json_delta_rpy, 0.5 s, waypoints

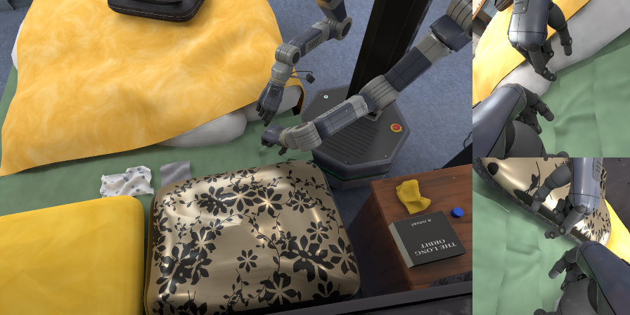R 388 -215 74, 19 -19 -96, 94 31 12, 29, tips 14 16 124, 15 77 125, 7 44 74, -10 40 66, -21 39 59. L 478 -125 75, 10 -10 -99, 30 95 -6, 29, tips 15 -16 124, 15 -77 125, 6 -43 74, -10 -40 66, -21 -39 59. Camera 955 196 1013, -33 -38 -86, -60 79 -12

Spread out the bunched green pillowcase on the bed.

{"right": {"position": {"x": 8.0, "y": -4.0, "z": -8.0}, "rotation": {"roll": 2.1, "pitch": 2.7, "yaw": 2.4}, "grip": 0.27, "thumb": {"thumb_x": 0.4, "thumb_y": 3.5, "thumb_z": 0.0}, "index": {"index_x": 0.0, "index_y": -3.0, "index_z": 0.0}, "middle": {"middle_x": -0.1, "middle_y": -0.7, "middle_z": -0.4}, "ring": {"ring_x": 0.0, "ring_y": 0.0, "ring_z": -0.5}, "little": {"little_x": 0.2, "little_y": 0.0, "little_z": -0.2}}, "left": {"position": {"x": 8.0, "y": -4.0, "z": -8.0}, "rotation": {"roll": 0.0, "pitch": -2.3, "yaw": -3.8}, "grip": 0.28, "thumb": {"thumb_x": 1.0, "thumb_y": -1.5, "thumb_z": 0.0}, "index": {"index_x": 0.0, "index_y": 0.7, "index_z": 0.0}, "middle": {"middle_x": 0.0, "middle_y": 0.0, "middle_z": 0.1}, "ring": {"ring_x": 0.0, "ring_y": 0.0, "ring_z": 0.1}, "little": {"little_x": 0.3, "little_y": 0.0, "little_z": -0.2}}}
